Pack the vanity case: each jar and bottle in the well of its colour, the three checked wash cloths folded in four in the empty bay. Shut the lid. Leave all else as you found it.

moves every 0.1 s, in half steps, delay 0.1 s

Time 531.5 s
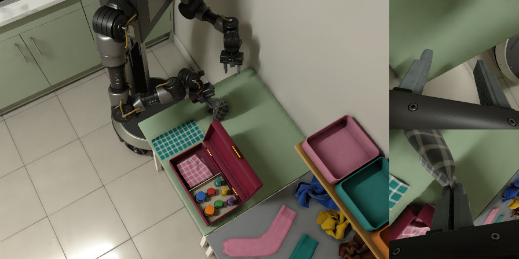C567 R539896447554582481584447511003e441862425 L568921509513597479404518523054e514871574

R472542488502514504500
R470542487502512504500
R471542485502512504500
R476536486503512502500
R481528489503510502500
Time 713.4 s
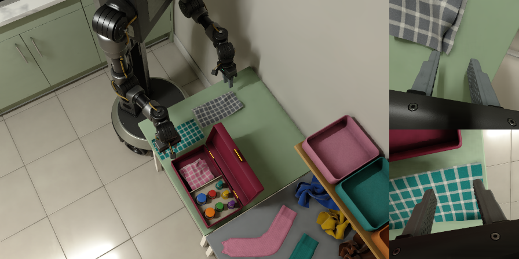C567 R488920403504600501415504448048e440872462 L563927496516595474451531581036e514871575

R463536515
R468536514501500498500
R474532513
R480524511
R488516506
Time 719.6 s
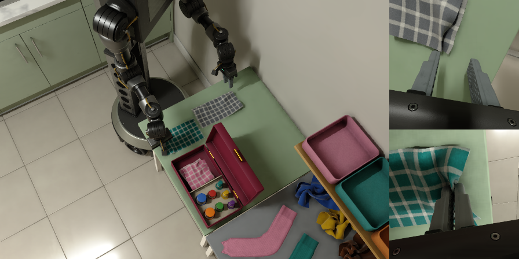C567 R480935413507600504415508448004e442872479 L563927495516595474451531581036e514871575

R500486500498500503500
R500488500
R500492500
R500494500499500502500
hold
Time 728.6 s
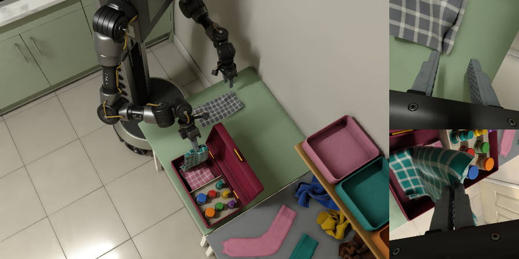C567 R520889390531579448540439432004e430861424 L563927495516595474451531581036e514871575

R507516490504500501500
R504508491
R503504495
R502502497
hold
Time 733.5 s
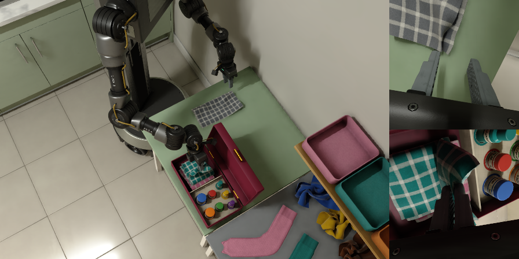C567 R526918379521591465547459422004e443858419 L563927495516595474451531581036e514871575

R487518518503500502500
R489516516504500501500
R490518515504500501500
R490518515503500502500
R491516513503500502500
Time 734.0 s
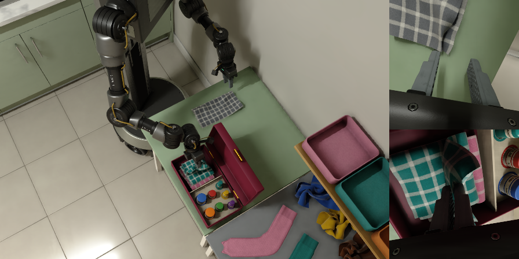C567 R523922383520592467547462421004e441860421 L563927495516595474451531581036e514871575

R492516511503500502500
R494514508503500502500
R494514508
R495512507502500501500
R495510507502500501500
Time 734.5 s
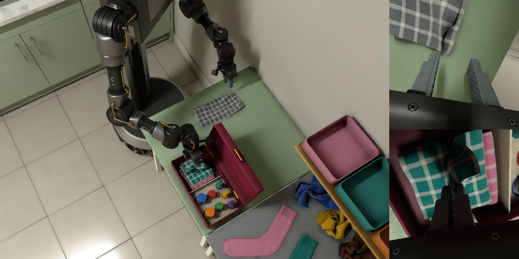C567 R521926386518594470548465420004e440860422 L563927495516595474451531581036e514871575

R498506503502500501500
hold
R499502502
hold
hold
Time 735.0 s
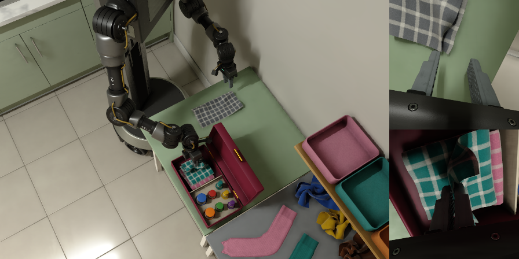C567 R520928387518594471548466419004e440861422 L563927495516595474451531581036e514871575

hold
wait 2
R500500500498500499500
R500500500495500497500
R500500500492500494500
R500502500486500493500
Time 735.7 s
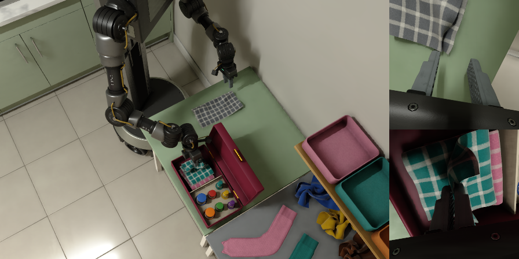C567 R520928387519593469547463420004e439860422 L563927495516595474451531581036e514871575

R500502500481500489500
R499502502476500486500
R499502502475500483500
R499502502477498484500
R501502503479498485500
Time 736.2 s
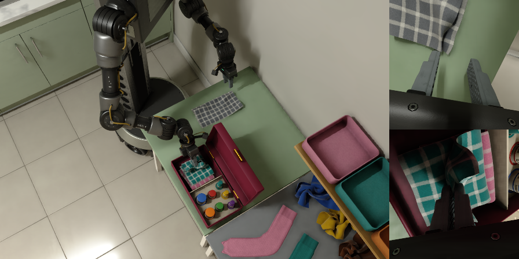C567 R520929387529583453542445428004e432856415 L563927495516595474451531581036e514871575

R499500502481500489500
R498500499487500494500
R498498499492500497500
R500500500495500497500
hold
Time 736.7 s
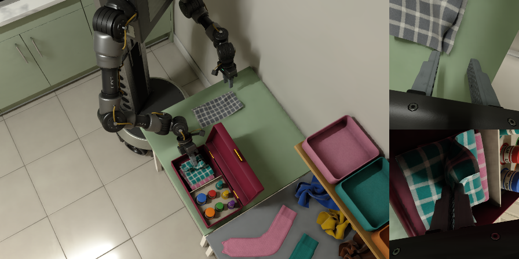C567 R520929387534575443539434436004e432854412 L563927495516595474451531581036e514871575

hold
R500498500
hold
R500500500500500500515
R500500500500500500508
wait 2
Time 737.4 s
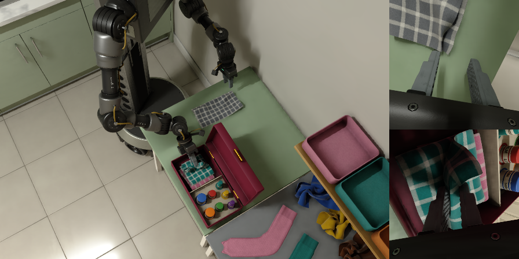C567 R520929387535574443538433436015e432854412 L563927495516595474451531581036e514871575

hold
hold
R500500500500500500512
hold
hold
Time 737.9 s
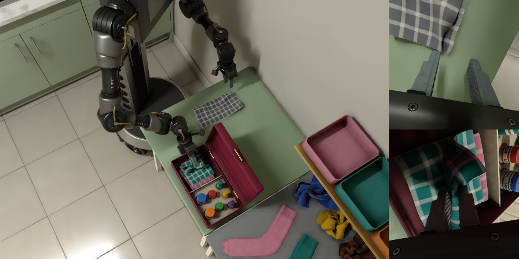C567 R520929387535574443538433436013e432854412 L563927495516595474451531581036e514871575

hold
R499500502500500500512
hold
hold
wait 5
R500496500502500501500
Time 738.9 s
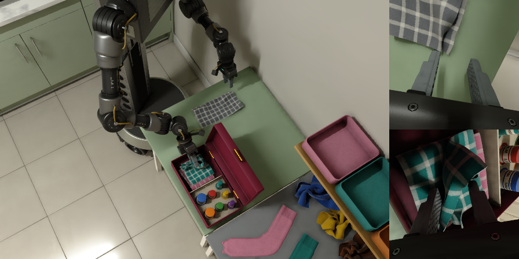C567 R520929387535574443538433436036e432854412 L563927495516595474451531581036e514871575

R501492503
R498486506505502503500
R495482507507502505500
R495476507509504504500
R494472508515508503500
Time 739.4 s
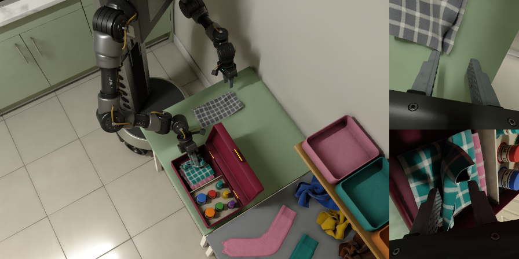C567 R519926388533577445539436434036e431853411 L563927495516595474451531581036e514871575

R497468505518512503500
R496470502520516502505
R499472502522520500500
R498476499523524499500
R499480497521526498500
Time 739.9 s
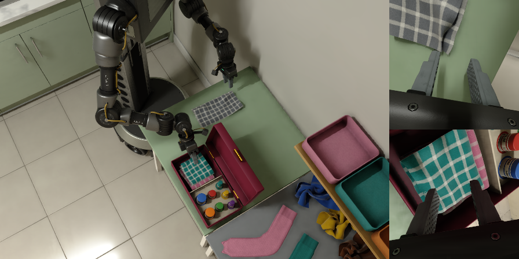C567 R518918389525586456530449419041e428858419 L563927495516595474451531581036e514871575

R499484497521528498505
R501486496518528498500
R500492493517530500500
R501496491516530501500
R503498492515530503504
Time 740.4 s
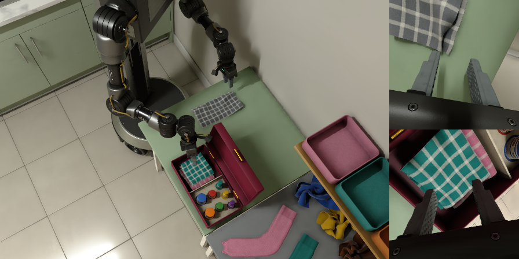C567 R518915388517593466507465407046e438867437 L563927495516595474451531581036e514871575

R506498492515530503500
R506498492514530500500
R503498492516532499500
R502498494516530499504
R505498493516530499500
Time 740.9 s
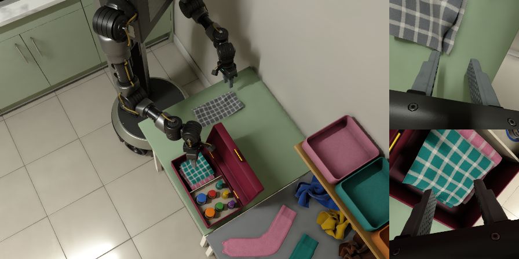C567 R519915386509597476481478404054e450868442 L563927495516595474451531581036e514871575

R506498492514530497500
R506500492512530496500
R506500492511532498503
R506502492511532498500
R505504489510532500500
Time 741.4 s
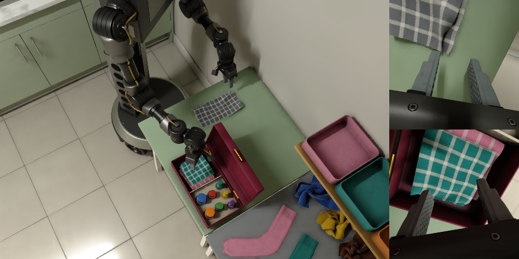C567 R520915384506599486455490411057e459867443 L563927495516595474451531581036e514871575

R505508489509532501500
R506510487508532503500
R506512487508532503500
R506510487509532501505
R506510487509532501500
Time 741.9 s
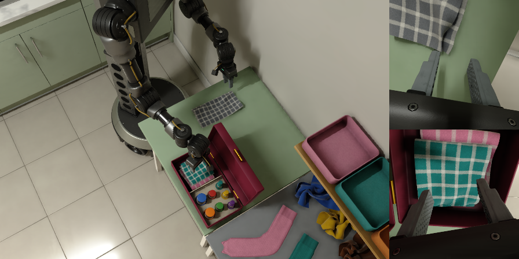C567 R522917381502600493431496427057e464864439 L563927495516595474451531581036e514871575

R506510487508530503500
R505510489506526502500
R506506492504520501500
R503504495503514499500
R502502497503508499500
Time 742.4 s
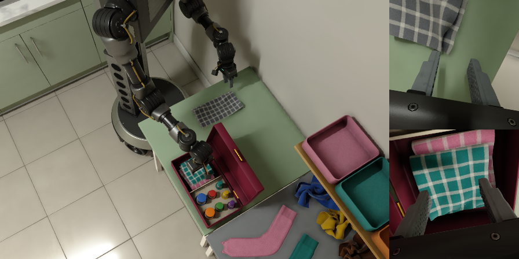C567 R523920378500600499417500444062e470861435 L563927495516595474451531581036e514871575

hold
R500500500500502500500
hold
hold
R498498503
R494498508
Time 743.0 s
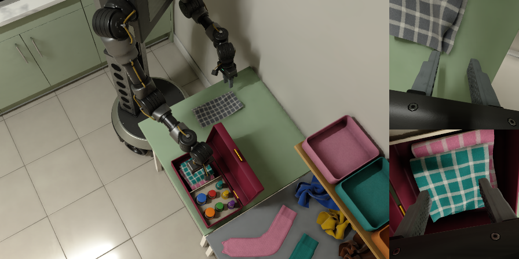C567 R524920378500600500415500448062e470860434 L563927495516595474451531581036e514871575

R490498515
R487496522500500500497
R482496529
R479496534500500500507
R477496537
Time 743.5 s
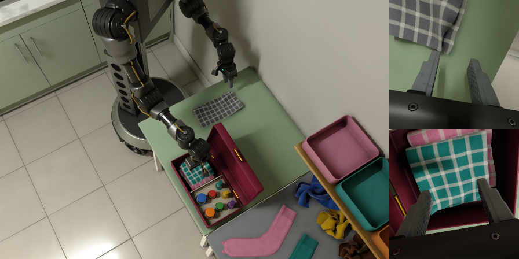C567 R521919382500600500415500448059e467863439 L563927495516595474451531581036e514871575

R477494537
R480496532
R485498526502500501497
R490498518
R495498511
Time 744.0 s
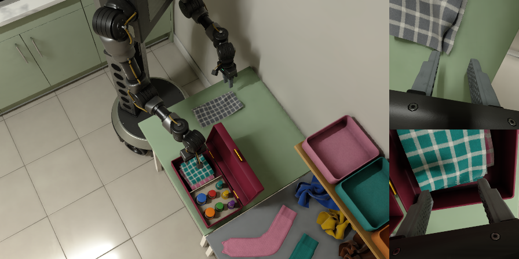C567 R516918390500600500415500448058e461867446 L563927495516595474451531581036e514871575

R498500506
R499500502
hold
hold
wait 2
R498500506498500499500
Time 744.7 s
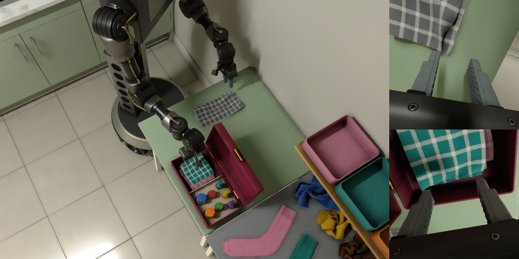C567 R515918392500600501415500448056e461868447 L563927495516595474451531581036e514871575

R495500514
R490500525498500499500
R487500537497500498495
R483500549495500497500
R477500557495500497500
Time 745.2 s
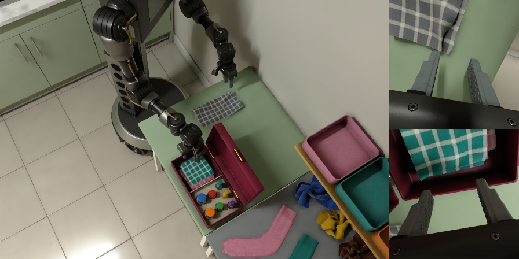C567 R513918398501600498415500448054e457869451 L563927495516595474451531581036e514871575

R480500564497500498500
R486502569497500498496
R497506571
R504508571501502498500
R515510574
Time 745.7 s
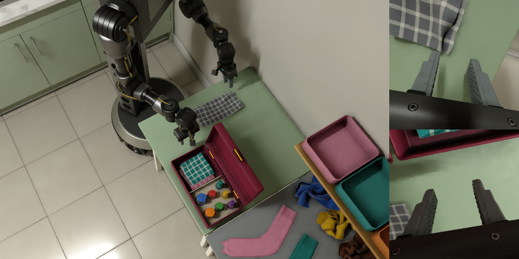C567 R510918415503600495415500448047e445872462 L563927495516595474451531581036e514871575

R521510575504502498500
R526510574504502498500
R527512573506504499495
R526516567
R526518564504502501500
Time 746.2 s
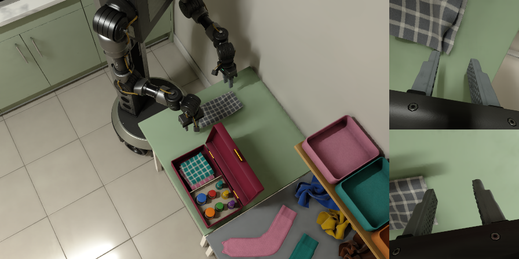C567 R516921434504600498413503450043e442873466 L563927495516595474451531581036e514871575

R524522556
R524524553504502498500
R523526548504502498500
R522524545506502499500
R521522536
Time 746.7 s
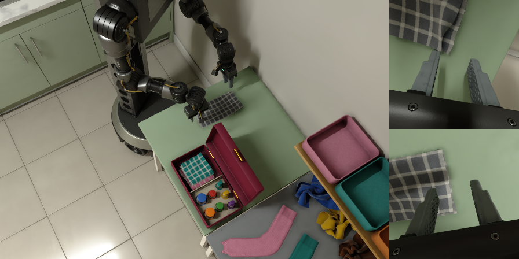C567 R522927448505600501413504452042e444872468 L563927495516595474451531581036e514871575

R516518530
R511512520
R506506512503500499500
hold
R501500503
